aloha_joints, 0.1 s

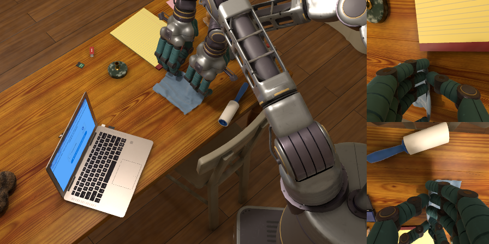R joints -30 82 28 71 -60 51 -55, 569 456 91, 9 10 -99, -75 66 0, 0, tips 0 -11 230, 37 6 232, 0 15 235, -37 7 232. L joints 21 59 -10 68 -27 57 129, 676 579 55, -24 13 -96, 70 -66 -26, 0, tips 0 11 229, 37 -8 232, 0 -16 234, -37 -11 232. Torso joints 146. Camera -635 497 1679, 54 2 -84, 6 -100 2
[0.373, 1.034, -0.171, 1.187, -0.471, 0.994, 2.256, 0.00, 0.000, 0.011, 0.229, 0.037, -0.008, 0.232, 0.000, -0.016, 0.234, -0.037, -0.011, 0.232, -0.530, 1.439, 0.497, 1.243, -1.049, 0.896, -0.957, 0.00, 0.000, -0.011, 0.230, 0.037, 0.006, 0.232, 0.000, 0.015, 0.235, -0.037, 0.007, 0.232, 0.146]

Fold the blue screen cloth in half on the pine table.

[0.378, 1.038, -0.164, 1.190, -0.466, 0.972, 2.253, 0.00, 0.000, 0.005, 0.227, 0.037, -0.008, 0.232, 0.000, -0.010, 0.232, -0.037, -0.009, 0.232, -0.522, 1.446, 0.488, 1.241, -1.055, 0.886, -0.962, 0.00, 0.000, -0.004, 0.226, 0.037, 0.007, 0.232, 0.000, 0.006, 0.232, -0.037, 0.007, 0.232, 0.146]
